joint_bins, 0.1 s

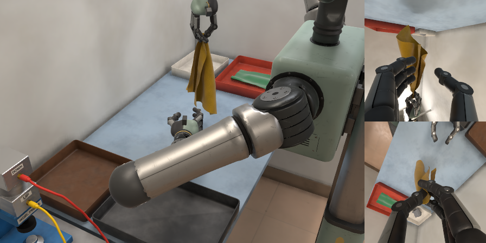R joints 149 34 -130 106 -76 44 110, 488 -232 426, 0 0 -100, 77 64 0, 0, tips 0 -4 145, 23 -5 144, 0 11 150, -23 0 144. L joints 66 43 -118 118 30 -6 -35, 467 -71 189, 42 -90 -11, 91 42 1, 40, tips 0 29 145, 23 -28 147, 0 -28 147, -23 -28 147. Torso joints 776. Base. Camera -63 920 933, 40 -72 -56, -88 -48 0

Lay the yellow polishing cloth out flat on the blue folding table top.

126 128 130 127 127 127 140 0 128 128 128 128 128 128 128 128 128 128 128 128 127 127 129 129 129 124 127 81 128 128 128 128 128 128 128 128 128 128 128 128 128 128 128 128
